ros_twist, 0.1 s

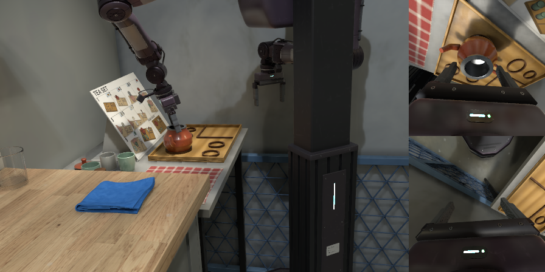R 421 -137 132, 0 0 -100, 0 100 0, 110. L 380 287 106, -4 -24 -97, 99 -15 -1, 93. Base. Camera -1028 701 515, 89 -33 -30, -37 -93 -7

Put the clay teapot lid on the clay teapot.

right_twist: {linear: {x: 0.000, y: 0.000, z: 0.000}, angular: {x: 0.00, y: 0.00, z: 0.00}}
right_gripper: {position: 0.110}
left_twist: {linear: {x: -0.001, y: 0.001, z: 0.044}, angular: {x: 0.00, y: 0.00, z: 0.00}}
left_gripper: {position: 0.093}
cmd_vel: {linear: {x: 0.000, y: 0.000}, angular: {z: 0.00}}
